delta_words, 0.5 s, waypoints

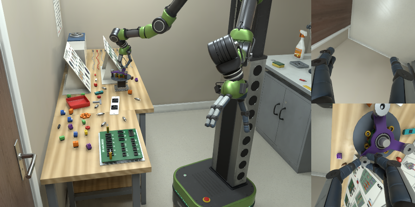R -215 705 2078, -6 100 -4, -85 -7 -52, 7, tips 0 -12 144, 12 15 146, -12 11 145. L 233 472 827, -15 88 -46, 87 33 35, 126, tips 0 75 145, 12 -74 147, -12 -74 147. Base. Camera 1654, 0 43 90, 100 -1 0

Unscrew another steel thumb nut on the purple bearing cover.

R left 3 down 1 near 1 ccw 29 close 7t500511495i500491497m500493496 L right 0 tipaway 0 B500500500
